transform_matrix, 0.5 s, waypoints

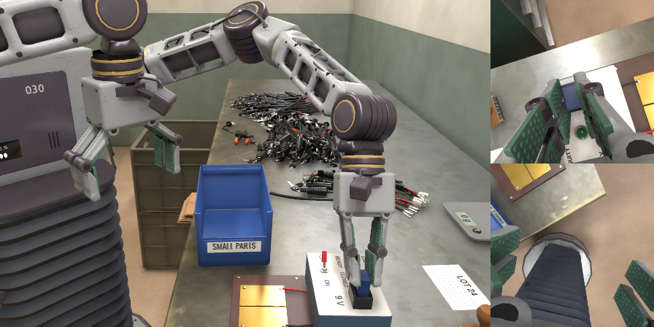R 507 21 266, 0 0 -100, 0 -100 0, 112. L 754 253 125, 29 -30 -91, -71 -70 0, 17. Camera 1010 -239 521, -66 64 -39, 69 72 0
right matrix: 1.000 -0.001 -0.001 0.507 -0.001 -1.000 -0.001 0.021 -0.001 0.001 -1.000 0.266; gripper: 0.112
left matrix: 0.639 -0.711 0.295 0.754 -0.646 -0.703 -0.297 0.253 0.419 0.000 -0.908 0.125; gripper: 0.017

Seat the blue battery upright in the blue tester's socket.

right matrix: 1.000 0.000 0.000 0.507 0.000 -1.000 0.000 0.021 0.000 0.000 -1.000 0.266
left matrix: 0.639 -0.711 0.294 0.754 -0.646 -0.703 -0.297 0.253 0.418 -0.001 -0.909 0.118; gripper: 0.008
